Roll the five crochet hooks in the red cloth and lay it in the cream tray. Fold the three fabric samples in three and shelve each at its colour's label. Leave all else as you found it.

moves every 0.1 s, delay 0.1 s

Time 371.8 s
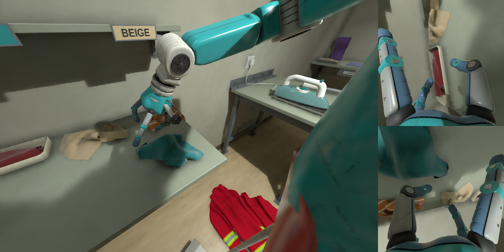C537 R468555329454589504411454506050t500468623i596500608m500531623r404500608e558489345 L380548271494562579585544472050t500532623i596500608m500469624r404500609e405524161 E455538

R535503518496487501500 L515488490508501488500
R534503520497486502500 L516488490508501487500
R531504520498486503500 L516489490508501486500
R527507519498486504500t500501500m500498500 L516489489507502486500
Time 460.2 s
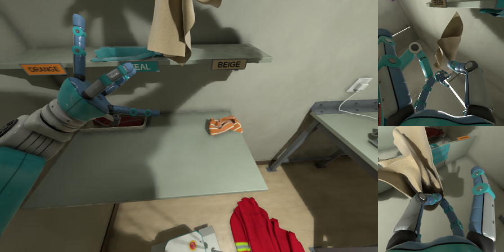C544 R498459329441558556457419540000t500492621i575500622m500504619r425500622e582475315 L471519311577461550467544584037t500525623i596500608m500475623r404500609e436542212 E485545

L518487498502490500500t500501501i499500500m500498501
L518487503501495500500i499500500
L517488507501498500500i502500498
L514489512i502500498
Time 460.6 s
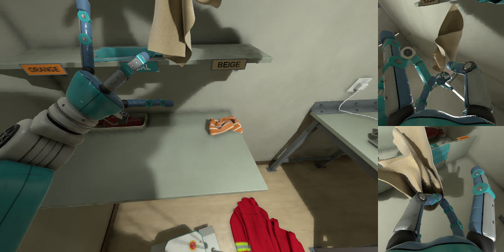C544 R498460329441558556457419540000t500492621i575500622m500504619r425500622e582475315 L478515311569460560455542579034t500524623i593500611m500477623r404500609e444542207 E485545

L510491515i502500498
L507493513i502500498e497498514
L504495509i502500498e494499510
L502497504i502500498e495500505
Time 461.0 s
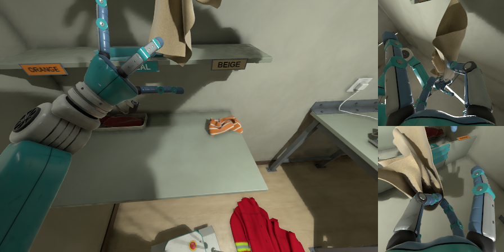C544 R498460329441559556457419540000t500492621i575500622m500504619r425500622e582475315 L483511317569460560455541579036t500525624i592500612m500475623r404500609e445541212 E485545

hold
Li502500498
hold
hold
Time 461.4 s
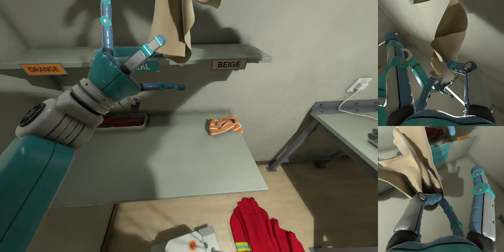C544 R498459329441558556457419540000t500492621i575500622m500504619r425500622e582475315 L483511318569460560455541579036t500525624i591500613m500475623r404500609e444541214 E485545

hold
Li504500497
hold
hold
Li503500497
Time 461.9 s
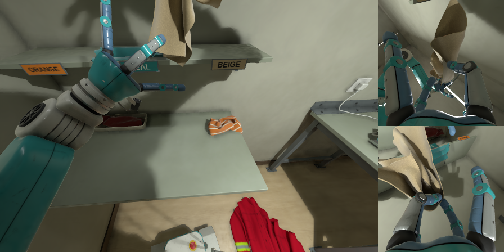C544 R498459329441558556457419540000t500492621i575500622m500504619r425500622e582475315 L483511318569460560455541579036t500525624i592500612m500475623r404500609e444541214 E485545

Li503500497
Li503500497
Lt500494500m500505500
L499497500
L499496500t500489500m500512500
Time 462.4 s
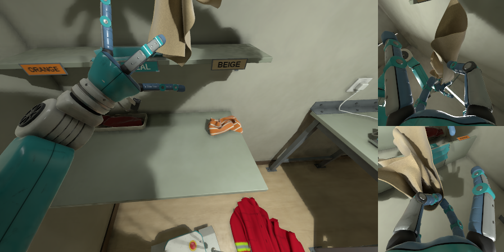C544 R498459329441558556457419540000t500492621i575500622m500504619r425500622e582475315 L483511318569460560455541579035t500524624i593500611m500476623r404500609e444541214 E485545

L499496500t500493497i503500498m500510496
Lt500498500i503500497m500502500
Lt500496498m500505498
L500498499t500488494i499500500m500516492r502500502
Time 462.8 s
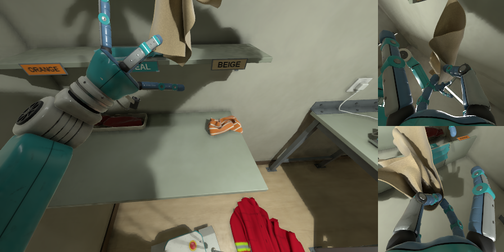C544 R498459329441558556457419540000t500492621i575500622m500504619r425500622e582475315 L483510318569460560455541579015t500515622i594500610m500486621r404500609e444541214 E485545

Lt500496501i501500499m500503501r500500499
Lt500499502m500501502
Lt500502503m500497504
Lt500497501m500501502r498500498
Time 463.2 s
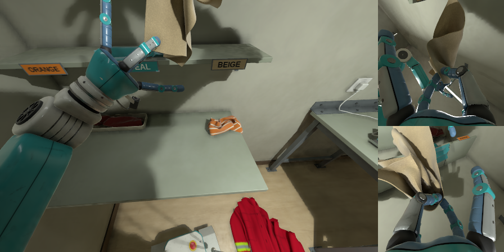C544 R498459329441558556457419540000t500492621i575500622m500504619r425500622e582475315 L483510318569460560455541579005t500510622i595500609m500491621r406500610e444541214 E485545

Lt500496500m500504500
Lt500495500m500505500
Lt500495500m500505500
Lt500495500m500505501
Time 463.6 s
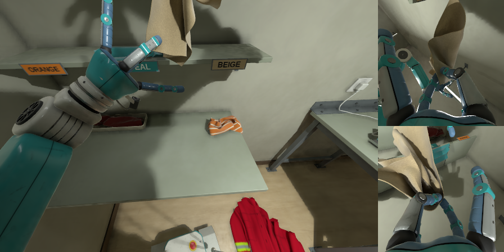C544 R498459329441558556457419540000t500492621i575500622m500504619r425500622e582475315 L483510318569460560455541579001t500507623i596500608m500492623r407500611e444541214 E485545

Lt500494499m500508501
Lt500492499m500509500
Lt500487493i499500501m500519489r498500498
Lt500476483i496500503m500538473r501500500
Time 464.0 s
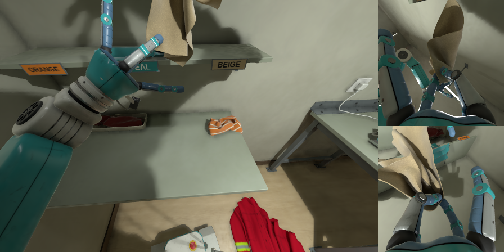C544 R498459329441558556457419540000t500492621i575500622m500504619r425500622e582475315 L483510318569460560455541579000t500505625i596500608m500492628r406500611e444541214 E485545

Lt500467471i495500504m500551454r503500503
Li495500504r505500504
Li495500504r504500503
Li495500504m500549454r504500503
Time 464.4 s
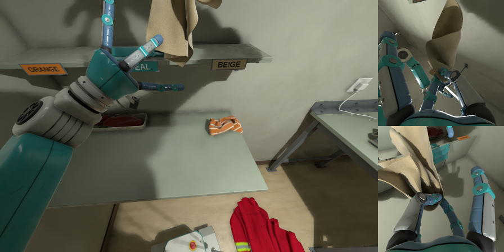C544 R498460329441559556457419540000t500492621i575500622m500504619r425500622e582475315 L483510318569460560455541579000t500505625i592500612m500495627r410500614e444541214 E485545

Li494500504
Li494500504r503500502
Li494500504
R501499499 L498496499497501500500i494500503
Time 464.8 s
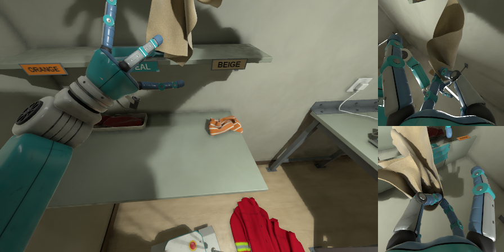C544 R498459329441558556457419540000t500492621i575500622m500504619r425500622e582475315 L483510318569460560455541579000t500505625i586500616m500495627r414500617e444541214 E485545

R502501499 L495494499494501499500i494500503r501500501
R504504499 L492491498490502498500i494500503r501500501
R505507498499500500500 L488489498485503498500i495500502
R505509498 L486487498483502498500i496500502r500500499
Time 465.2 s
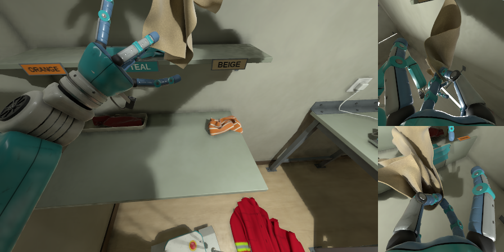C544 R499461329441559556457419540000t500492621i575500622m500504619r425500622e583476314 L481509318569465563457549576000t500505625i579500620m500495627r415500618e440542214 E485545

R504510498 L485487497483501497500r499500500
R503511498 L486487497483501496500
R503512499 L487486497483501497500r504500502
R502513500 L487485497483500497500r504500502
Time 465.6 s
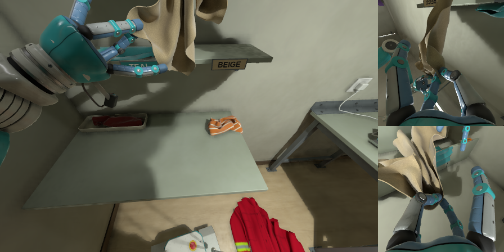C544 R500466328441559555457419541000t500492621i575500622m500504619r425500622e586480313 L474504318570479568461568562000t500505625i576500622m500495627r416500618e428541214 E485545

R500513500 L487485498483499497500
R500514499 L488485498482499497500r504500502
R500515499499500500500 L488485499482498497500
R500515500 L488484499483497497500r504500502
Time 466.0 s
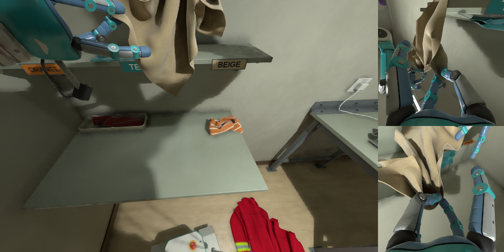C544 R501473329441559555457419541000t500492621i575500622m500504619r425500622e588485311 L469499317569494572463583542000t500505625i575500622m500495627r420500620e424540217 E485545

R499516500499499499500 L489484499483496497500e504495518
R498517500 L489483500483496497500e504493522
R498518500499500499500 L490483500483495497500
R497519500498500498500 L490482500483495498500r501500500
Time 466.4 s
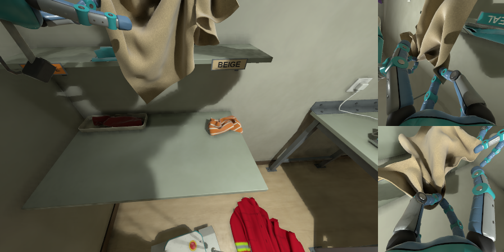C544 R500480329441560554456420541000t500492621i575500622m500504619r425500622e590490309 L463493317565511575465592517000t500505625i575500622m500495627r423500622e425538225 E485545

R497519500498499498500 L489482500484494498500
R496520500499499498500 L490482501484493498500r501500500
R496522499499499498500 L491482500484493498500
R495523499498499498500 L492481500484493499500
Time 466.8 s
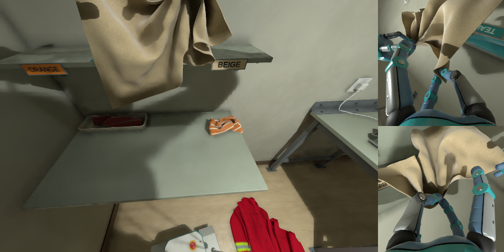C544 R499490329443563552454423543000t500492621i575500622m500504619r425500622e590495307 L458486317559528576468594490000t500504625i575500622m500495627r425500622e423532237 E485545

R494522499498499498500 L492481501484492499500
R495519499498499498500 L494484502487493499500
R497515499 L495487501490494499500t500468473
R498508499 L497491500494497500500e494489512
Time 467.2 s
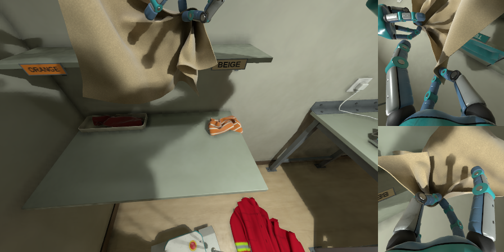C544 R496500329444566549451425544000t500492621i575500622m500504619r425500622e590500304 L455480318551544574472590466000t500504625i575500622m500495627r425500622e421523250 E485545

Le494495504
hold
hold
hold
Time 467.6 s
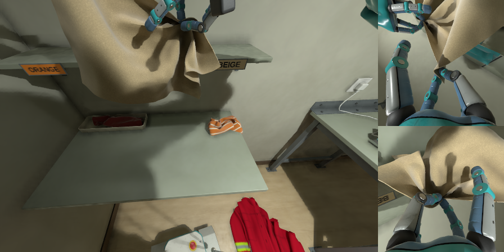C544 R496503329444567549450425545000t500492621i575500622m500504619r425500622e590501304 L454478318549547573473588461000t500504625i575500622m500495627r425500622e419520253 E485545

hold
Rt500519486i503500498m500476480r497500499
Rt500507495i511500494m500492494r488500494
R501498499t500494501i515500492m500509503r486500492
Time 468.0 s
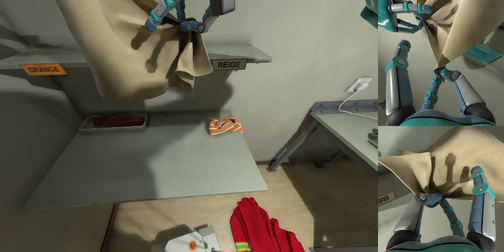C544 R496503329444567549450426545000t500492621i575500622m500504619r424500622e589501304 L454478318549547573473588461000t500504625i575500622m500495627r425500622e419520253 E485545

Rt500490502i515500490m500514504r488500493
Rt500489503i512500492m500516505r490500493
Rt500493502i508500493m500510503r491500493
Rt500498500m500504501r495500495
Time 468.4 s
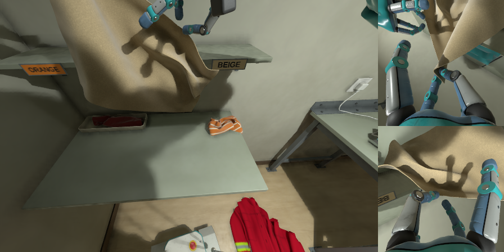C544 R496503329444567549450426545016t500484623i591500613m500514622r410500613e590501304 L454478318549547573473588461000t500504625i575500622m500495627r425500622e419520253 E485545

Rt500499500m500502500r496500497
R500499499t500492500m500509500
R500500499t500496500m500503500
R504502498t500491500m500509500
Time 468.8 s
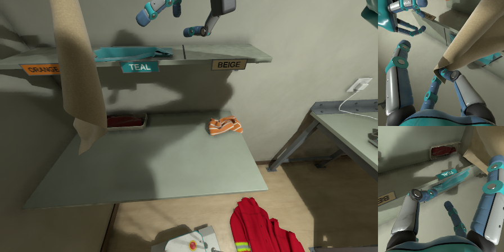C544 R496503329444567549450426545026t500480623i596500609m500519623r404500609e590501303 L454478318549547573473588461000t500504625i575500622m500495627r425500622e419520253 E485545

R509505497t500491500m500509500
R517506493t500492500
R523506489
R527506487
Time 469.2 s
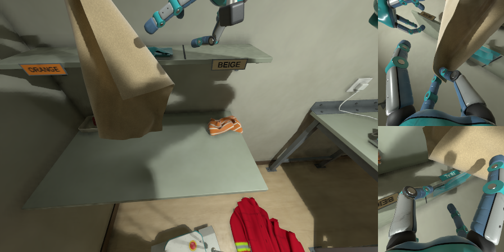C544 R500505328444567549450426545046t500470623i596500608m500529623r404500608e594502301 L454478318549547573473588461000t500504625i575500622m500495627r425500622e419520253 E485545

R528507487
R525505489
R519502492
R511500495
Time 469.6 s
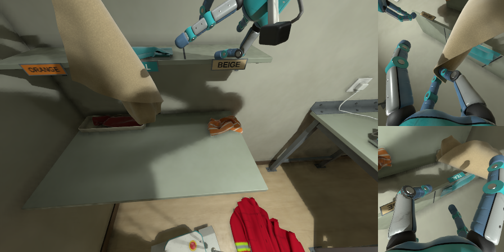C544 R511509323444567549450425545050t500468623i596500608m500531623r404500608e606504294 L454478318549547573473588461000t500504625i575500622m500495627r425500622e419520253 E485545

R504499498
hold
hold
hold
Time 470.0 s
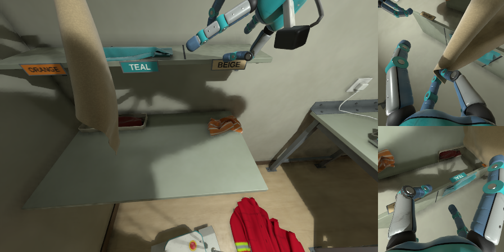C544 R514509322444567549450426545050t500468623i596500608m500531623r404500608e610503292 L454478318549547573473588461000t500504625i575500622m500495627r425500622e419520253 E485545

hold
B500500498
R500498499 B500500487
B500500469
